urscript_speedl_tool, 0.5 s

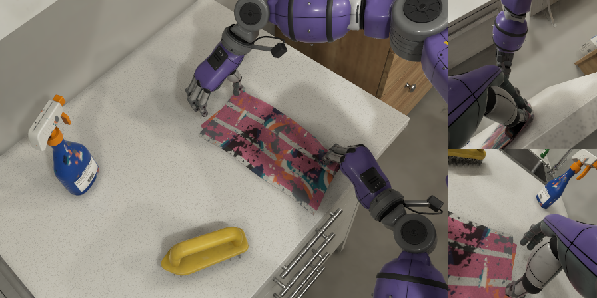R -85 837 627, -3 100 4, -85 -1 -53, 70, tips 15 4 124, 21 89 125, 4 89 125, -13 90 122. L 153 858 490, -41 64 65, 34 77 -54, 0, tips 14 -42 124, 21 -49 125, 3 -48 126, -12 -47 122. Camera 883, -8 85 51, 100 9 0

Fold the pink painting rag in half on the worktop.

speedl(in_tool([0.003, 0.006, 0.024, 0.00, 0.00, 0.00]), a=5) # right
rq_move(69) # right
set_thumb([0.000, 0.000, 0.000]) # right
set_index([0.000, 0.000, 0.000]) # right
set_middle([0.000, 0.000, 0.000]) # right
set_ring([0.000, 0.000, 0.000]) # right
speedl(in_tool([0.000, 0.000, 0.000, 0.00, 0.00, 0.00]), a=5) # left
rq_move(255) # left
set_thumb([0.000, 0.000, 0.000]) # left
set_index([0.000, 0.000, 0.000]) # left
set_middle([0.000, 0.000, 0.000]) # left
set_ring([0.000, 0.000, 0.000]) # left
